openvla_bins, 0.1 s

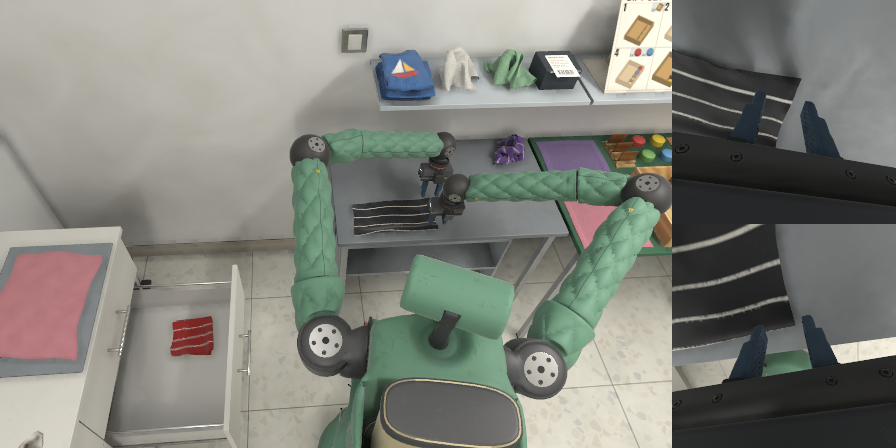R 354 -12 1719, -11 48 87, 99 -1 14, 40. L 341 -112 1795, -8 73 68, 99 -2 14, 40. Base. Camera 2120, 3 -61 -79

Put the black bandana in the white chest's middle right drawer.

127 128 128 128 128 128 92 127 127 128 128 128 128 93 128 128 128
